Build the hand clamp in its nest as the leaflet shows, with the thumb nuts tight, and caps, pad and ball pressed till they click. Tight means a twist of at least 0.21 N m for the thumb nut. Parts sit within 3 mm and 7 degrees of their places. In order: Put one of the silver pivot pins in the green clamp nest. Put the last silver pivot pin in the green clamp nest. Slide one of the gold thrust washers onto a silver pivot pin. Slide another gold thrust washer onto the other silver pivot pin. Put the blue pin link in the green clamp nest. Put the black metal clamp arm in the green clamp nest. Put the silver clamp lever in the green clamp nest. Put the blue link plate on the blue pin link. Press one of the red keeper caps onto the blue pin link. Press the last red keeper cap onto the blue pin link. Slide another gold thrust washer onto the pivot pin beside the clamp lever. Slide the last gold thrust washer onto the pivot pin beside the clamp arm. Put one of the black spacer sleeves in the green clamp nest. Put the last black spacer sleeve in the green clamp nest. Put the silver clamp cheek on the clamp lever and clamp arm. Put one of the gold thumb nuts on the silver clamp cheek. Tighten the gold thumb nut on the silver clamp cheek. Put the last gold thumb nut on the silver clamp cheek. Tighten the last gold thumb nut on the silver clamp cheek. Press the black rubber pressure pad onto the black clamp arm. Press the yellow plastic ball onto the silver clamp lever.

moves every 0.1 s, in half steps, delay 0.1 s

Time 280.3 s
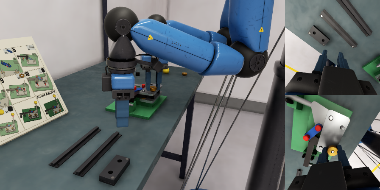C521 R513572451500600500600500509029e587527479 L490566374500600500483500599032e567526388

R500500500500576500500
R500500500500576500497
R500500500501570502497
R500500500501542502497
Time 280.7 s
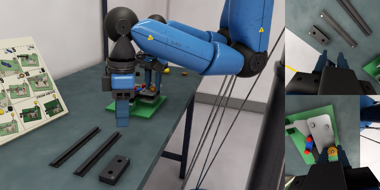C521 R513572451500600500589500453029e586527479 L490566374500600500483500599032e567526388

R500500500500514500500
hold
R500500500500500500497
R500500500500500500516
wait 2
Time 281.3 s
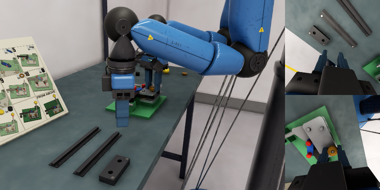C521 R513572451500600500582500443029e586527479 L490566374500600500483500599032e567526388

hold
hold
hold
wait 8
R500500500500486500500
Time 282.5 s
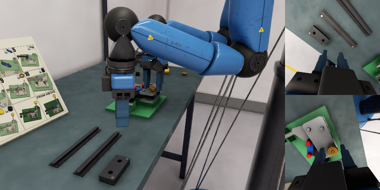C521 R513572451500600500582500443045e586527479 L490566374500600500483500599032e567526388

R500500500500462500500
R500498500500444500500
R500498500500440500500
R500500500500440500500
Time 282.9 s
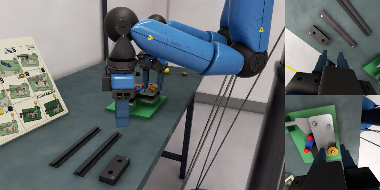C521 R513572451500600500596500471045e586527479 L490566374500600500483500599032e567526388

R500500500500440500500
R503500501500440500500
R503500501500440500500
R500500500500440500500
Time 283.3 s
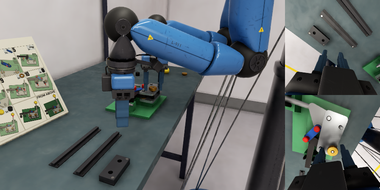C521 R513572451500600500599500516045e587527479 L490566374500600500483500599032e567526388

R500498500500440500500
R500498500500440500500
R500500500500438500500
R500500500500438500500
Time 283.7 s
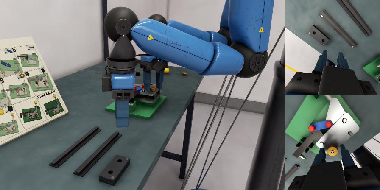C521 R513572451499600500581500559045e587527479 L490566374500600500483500599032e567526388

R500500500502440499500
R500500500502440499500
R500500500500440500500
R500500500500440500500
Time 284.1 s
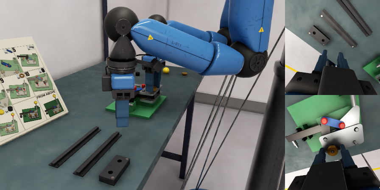C521 R513572451500600501545500589045e587527479 L490566374500600500483500599032e567526388

R500500500500440500500
R500498500499440498500
R500498500499440498500
R500500500500440500500
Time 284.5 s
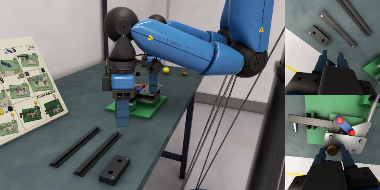C521 R513572451500600500500500600045e587527479 L490566374500600500483500599032e567526388

R500500500500440500500
R500500500500440500500
R500500500500440500500
R500500500500440500500
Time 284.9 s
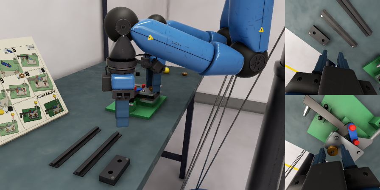C521 R513572451500600500456500590045e587527479 L490566374500600500483500599032e567526388

R500500500500440500500
R500498500500440500500
R500498500500454500500
R500500500500478500500
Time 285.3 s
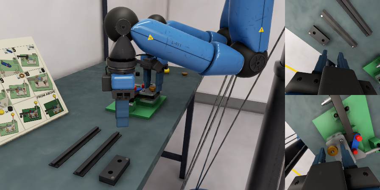C521 R513572451500600500421500561045e586527479 L490566374500600500483500599032e567526388

hold
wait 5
R500498500500500500497
R500498500500500500497
R500500500
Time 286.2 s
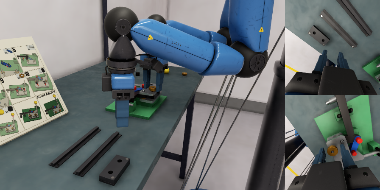C521 R513572451500600500418500557045e586527479 L490566374500600500483500599032e567526388

R500500500500500500497
R500500500500500500497
hold
R500500500500500500497
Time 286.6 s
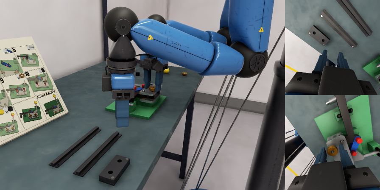C521 R513572451500600500418500557039e586527479 L490566374500600500483500599032e567526388

hold
R500500500500500500497
hold
R500498500500500500497
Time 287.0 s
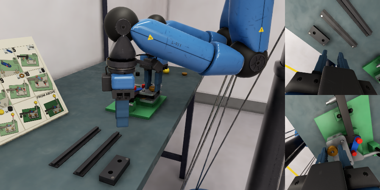C521 R513572451500600500418500557033e586527479 L490566374500600500483500599032e567526388

hold
R500500500500500500497
R500500500
R500500500500500500497
R500500500500500500497
R500500500501500502497
R500500500501500502497
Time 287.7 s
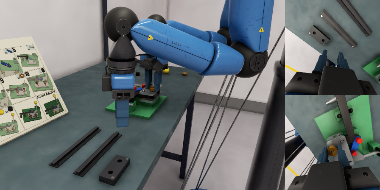C521 R513572451500600500418500557029e586527479 L490566374500600500483500599032e567526388

R500500500500500500497
R500500500500500500497
R500500500500500500497
R500500500500500500497
R500500500500500500497
R500500500500500500497
R500500500500500500497
R500500500500500500497
R500500500500500500497
R500500500500500500497
R500500500500500500497
R500500500500500500497
R500500500500500500497
R500500500500500500497
R500500500500500500497
R500500500500500500497
R500500500500500500497
R500500500500500500497
R500500500500500500497
R500500500500500500497
R500500500500518500497
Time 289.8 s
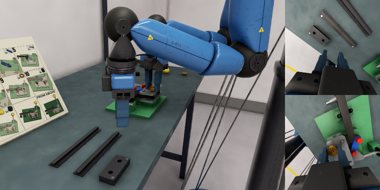C521 R513572451500600500418500557029e586527479 L490566374500600500483500599032e567526388

R500500500500550500497
R500500500500572500497
R500500500500578500497
R500500500500578500497
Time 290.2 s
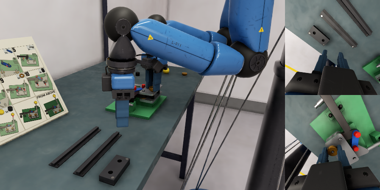C521 R513572451500600500440500580029e586527479 L490566374500600500483500599032e567526388

R500500500500578500497
R500500500500578500497
R500500500500578500497
R500500500500578500497
